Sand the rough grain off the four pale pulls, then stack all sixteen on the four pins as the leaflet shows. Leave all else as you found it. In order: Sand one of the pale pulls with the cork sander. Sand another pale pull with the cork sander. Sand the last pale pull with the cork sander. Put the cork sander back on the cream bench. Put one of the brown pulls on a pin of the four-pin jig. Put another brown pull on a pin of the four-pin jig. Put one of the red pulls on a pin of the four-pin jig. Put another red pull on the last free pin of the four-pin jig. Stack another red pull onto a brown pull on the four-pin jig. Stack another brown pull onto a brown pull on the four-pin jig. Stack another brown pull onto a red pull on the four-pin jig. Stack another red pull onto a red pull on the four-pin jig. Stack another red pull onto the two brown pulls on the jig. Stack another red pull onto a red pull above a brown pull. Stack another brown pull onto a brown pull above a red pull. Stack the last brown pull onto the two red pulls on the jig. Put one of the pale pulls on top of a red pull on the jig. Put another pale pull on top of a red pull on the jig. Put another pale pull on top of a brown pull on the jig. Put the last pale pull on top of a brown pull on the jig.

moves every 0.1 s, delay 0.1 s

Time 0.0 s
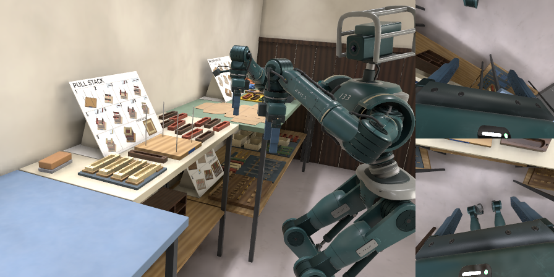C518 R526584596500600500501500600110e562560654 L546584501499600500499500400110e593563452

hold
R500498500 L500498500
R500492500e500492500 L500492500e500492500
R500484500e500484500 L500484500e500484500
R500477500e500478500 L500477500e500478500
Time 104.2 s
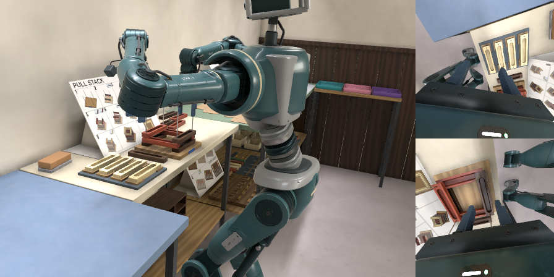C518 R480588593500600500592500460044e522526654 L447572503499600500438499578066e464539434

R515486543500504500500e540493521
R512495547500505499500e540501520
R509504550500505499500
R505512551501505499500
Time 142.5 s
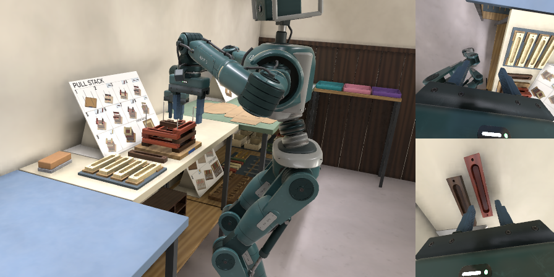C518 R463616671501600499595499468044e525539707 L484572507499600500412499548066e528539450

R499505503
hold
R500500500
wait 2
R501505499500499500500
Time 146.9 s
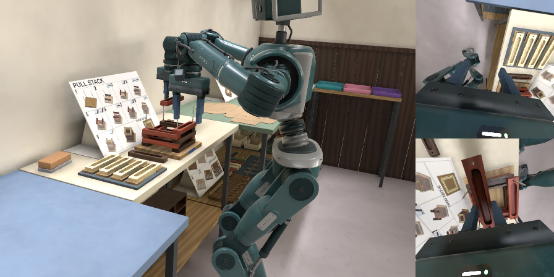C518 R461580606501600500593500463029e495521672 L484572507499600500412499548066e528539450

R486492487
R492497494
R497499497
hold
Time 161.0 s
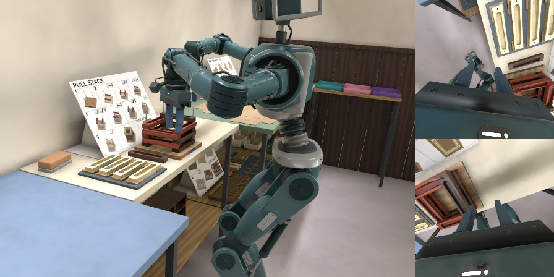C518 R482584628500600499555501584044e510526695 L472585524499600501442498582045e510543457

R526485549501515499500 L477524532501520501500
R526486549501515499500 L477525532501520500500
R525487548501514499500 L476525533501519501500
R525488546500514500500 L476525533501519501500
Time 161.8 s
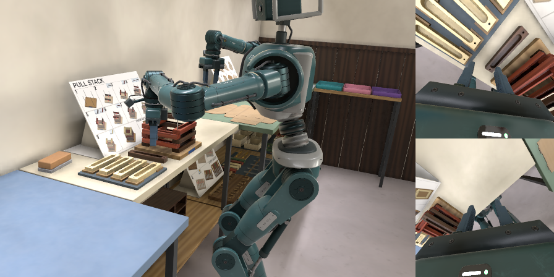C518 R502573665500600499583500556044e553533715 L452605551499600504497496600045e486552479

R509496517500505499500 L481520526502520501500
R504498509 L484517523502518501500
R501499503500501500500 L487515518501516500500
L492511512501512500500
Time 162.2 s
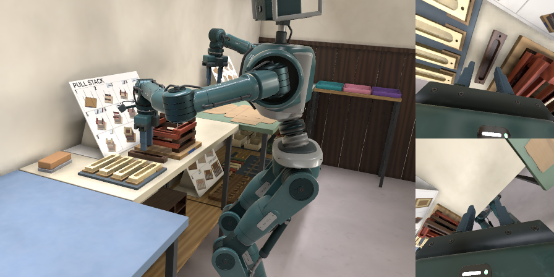C518 R505571671501600499586500551044e562536716 L445614561501600506524494597045e480557490

R500500500 L497507507501508500500
L499503503501504500500
L500501501
hold
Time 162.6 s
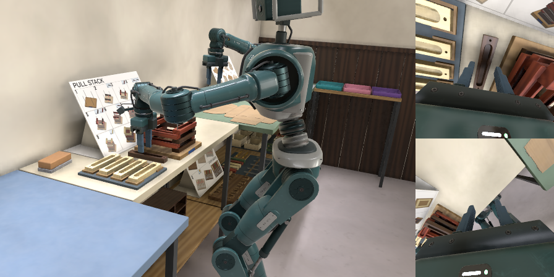C518 R505571671500600499586500551044e562536716 L443616564502600507534493594045e478558494

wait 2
L499505500
L498510500
L499513500e500503502
L500513500e500502501
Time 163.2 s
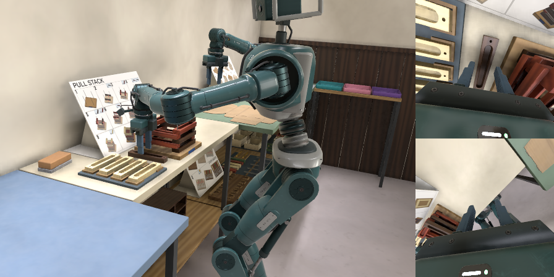C518 R505571671500600499586500551044e562536716 L443618564502600507534493594045e478559495

L500511500
L500508500499500501500
L499504498496500502500
L499503497494500502475
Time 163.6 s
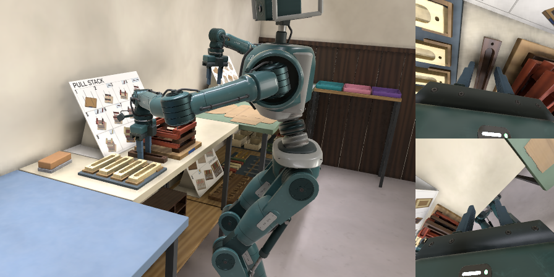C518 R505571671500600499586500551044e562536716 L443623564502600506534494594045e478560495

L499501497495500502500
hold
hold
L500499500
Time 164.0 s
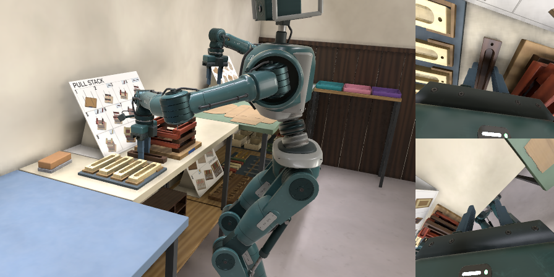C518 R505571671500600499586500551044e562536716 L443624563499600500534500594030e477560497

L500491500
L500481500
L500473500
L500471500
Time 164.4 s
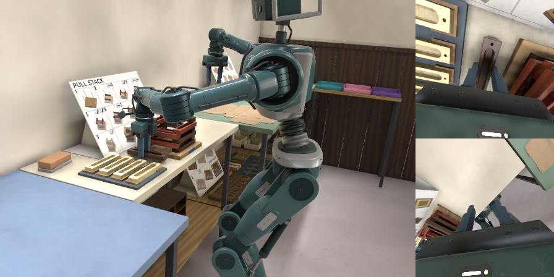C518 R505571671500600499586500551044e562536716 L443620563499600500534500594030e477558496

L500477500
L500485500
L500493500
hold
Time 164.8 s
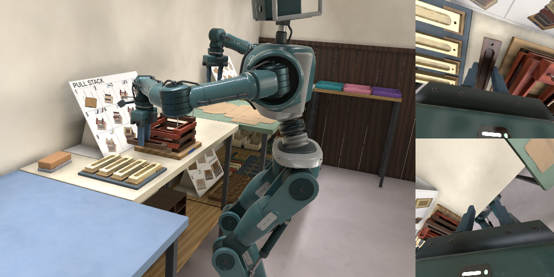C518 R505571671500600499586500551044e562536716 L443610563499600500534500594030e477554496

hold
L502489502
L505476504500501500500
L507465506
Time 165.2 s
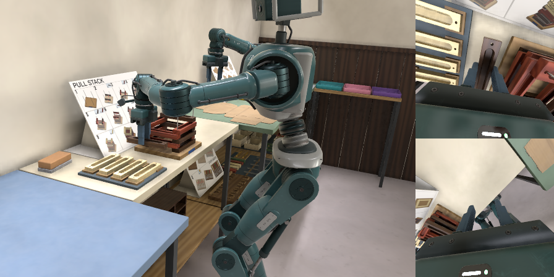C518 R505571671500600499586500551044e562536716 L443608563499600500534500594030e477553496

L509460507500501499500
L510457509500502499500e495477507
L512456512
L513458514499501500500
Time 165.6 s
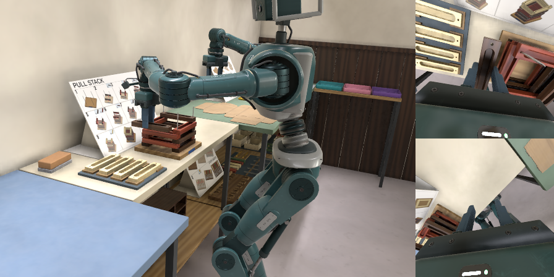C518 R505571671500600499586500551044e562536716 L447592566499600501536500593030e475546497

L514462517500501500500
L515470522500501500500e495482517
L516479525500501500500e496476518
L516489527e496482520
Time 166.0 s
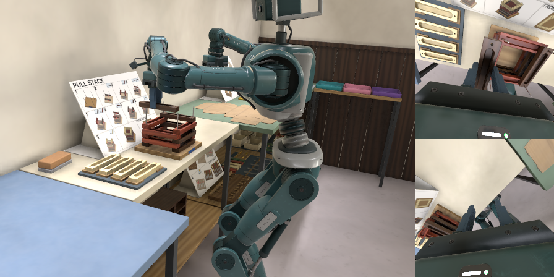C518 R505571671500600499586500551044e562536716 L452576573499600500537500593030e473538503

L515497528e496491522
L513502524e496499520
L509503517
L504502509
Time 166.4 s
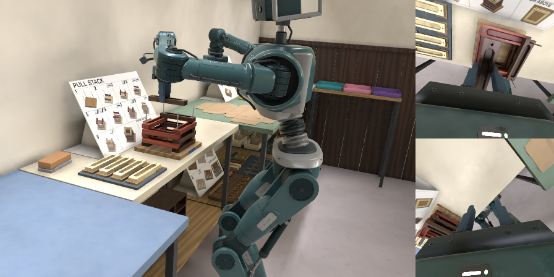C518 R505571671500600499586500551044e562537716 L459574584499600500538500593030e471533512

L501502503
hold
hold
hold
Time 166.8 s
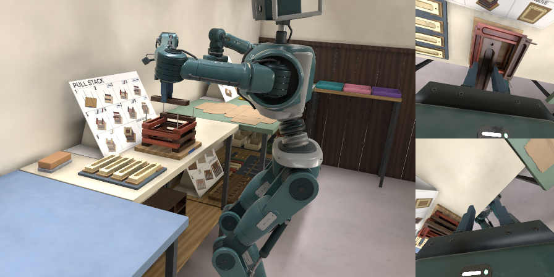C518 R505571671500600499586500551044e562536716 L460575587499600500538500593030e471533514

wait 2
L492502493
L484505486
L483507484
L488508488
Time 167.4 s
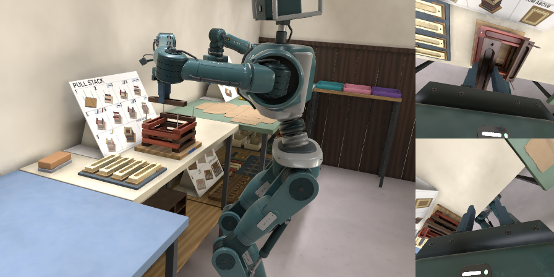C518 R505571671500600499586500551044e562536716 L457576584499600500538500593030e471534511

L493508495
L497508498
L500508500
L500510500
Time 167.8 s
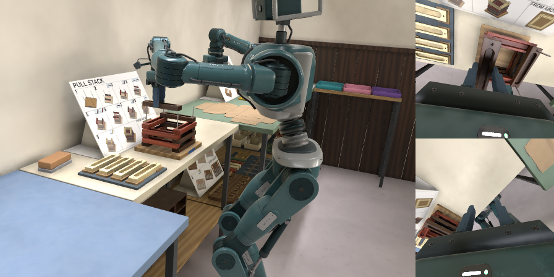C518 R505571671500600499586500551044e562536716 L453579581499600500538500593030e471536509

L500514500
L500519500
L500524500
L500526500
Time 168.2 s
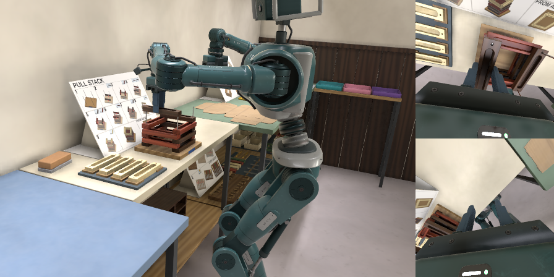C518 R505571671500600499586500551044e562536716 L453585581499600500538500593030e471539508

L500524500
L500520500
L500513500
L500507500500500500515e500500500
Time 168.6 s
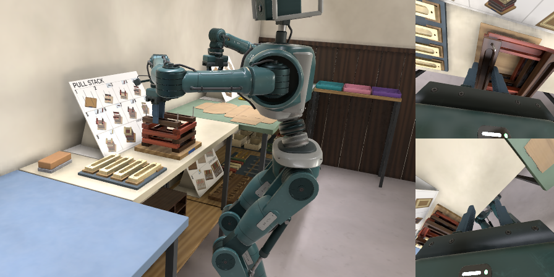C518 R505571671500600499586500551044e562536716 L453595581499600500538500593030e472544508

L501503500
L500501500
hold
hold
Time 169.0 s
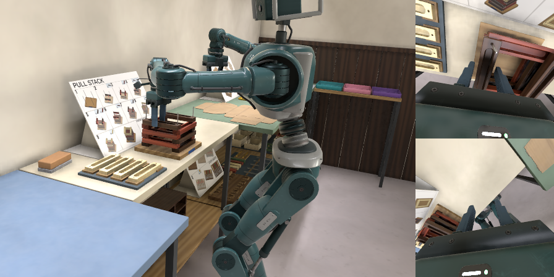C518 R505571671500600499586500551044e562536716 L453597581499600500538500593045e472545508

hold
L501491500
L500482499500499500500
L499479493500495500500
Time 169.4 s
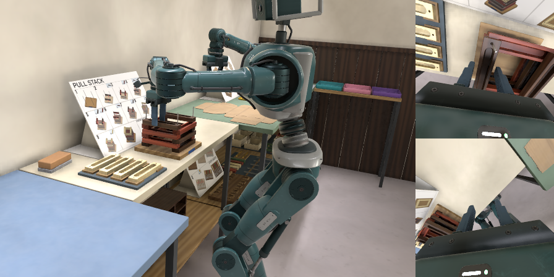C518 R505571671500600499586500551044e562536716 L453594581499600500538500593045e472544508

L499483486500490500500
L499487479500485500500
L498491475500482500500
L498496472500481500500
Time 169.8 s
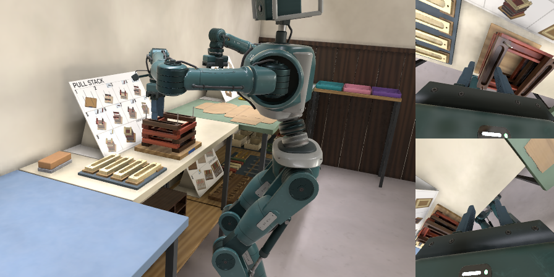C518 R505571671500600499586500551044e562536716 L453588574499600500522500598045e473541503

L498501470500480500500
L498506469500480500500
L498510468500480500500e512502474
L499513468500480500500
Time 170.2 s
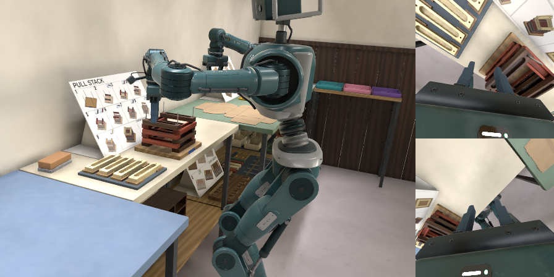C518 R505571671500600499586500551044e562536716 L452589562499600500493499600045e477542492

L498514468500480500500
L498516467500480499500
L498517467500481499500
L499518466500481500500
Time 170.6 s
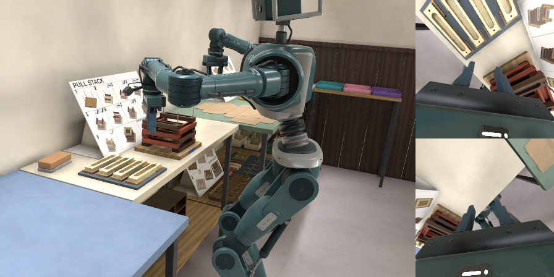C518 R505571671500600499586500551044e562536716 L451595548499600501465499594045e483544481

L499517467499480500500
L499517468500480500500
L498517469500480500500
L498517470500480500500
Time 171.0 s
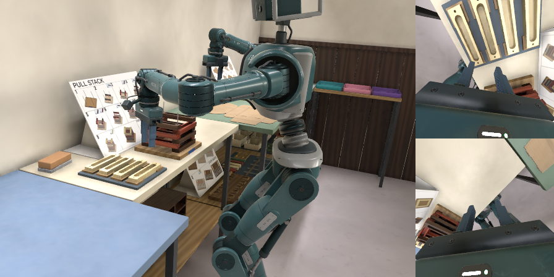C518 R505571671500600499586500551044e562536716 L451602534499600501440499580045e491547472

L498517472500480500500
L499516475500480500500e514501488
L499515478499481500500e512498489
L499513481500482500500e510500492
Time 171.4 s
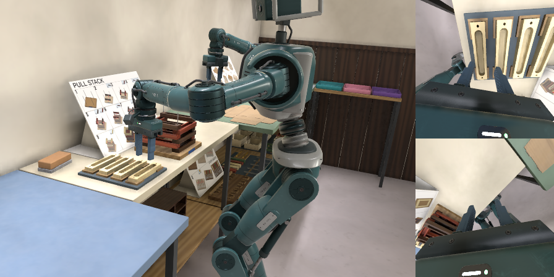C518 R505571671500600499586500551044e562536716 L450609523499600500419499559045e498548466

L499511485500484500500
L500508490500487500500
L500507496500491500500
hold
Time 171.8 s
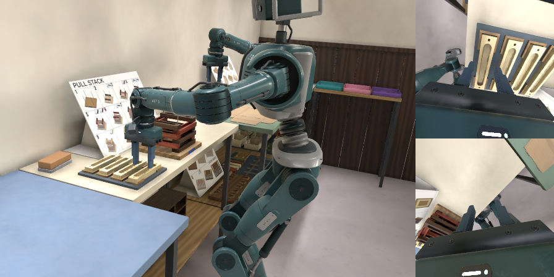C518 R505571671500600499586500551044e562536716 L450614517499600500408499540045e501549463

L500501499
hold
hold
hold
L500504500
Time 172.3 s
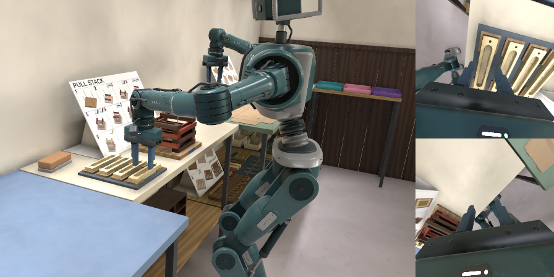C518 R505571671500600499586500551044e562536716 L450614517499600500408499538045e501549463

L500509500
L501512500
L501513500
L500511500
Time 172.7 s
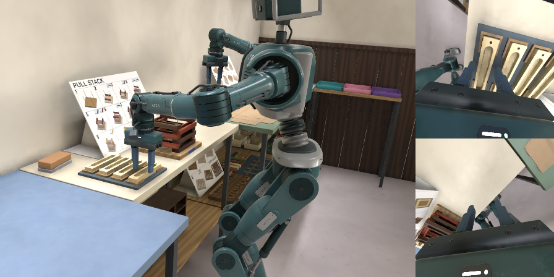C518 R505571671500600499586500551044e562536716 L450618517499600500408499538045e501550463

L499507500500500500475
L499503500
L500502500
hold
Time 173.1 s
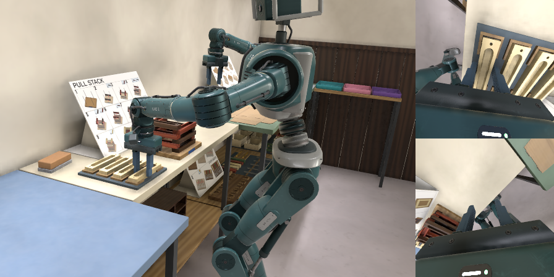C518 R505571671500600499586500551044e562536716 L450620517499600500408499538031e501551463

L500499500
L500491500
L500481500
L500473500
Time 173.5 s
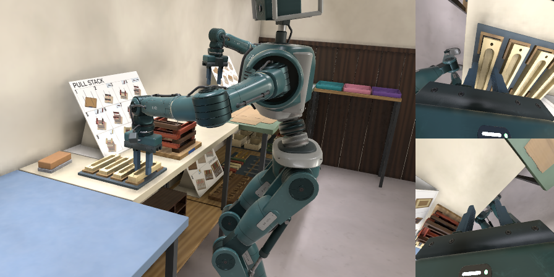C518 R505571671500600499586500551044e562536716 L450618517499600501408499538030e501551463

L500471500
L500477500
L500486500
L500494500
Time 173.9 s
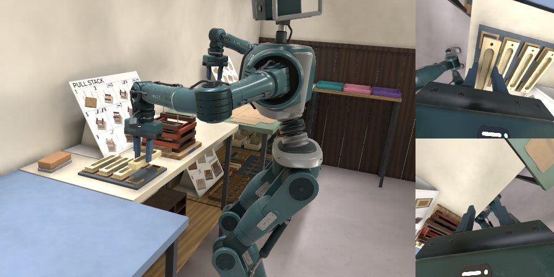C518 R505571671500600499586500551044e562536716 L450608517499600500408499538030e502548462

hold
L500499500
hold
L500499501
L500495508
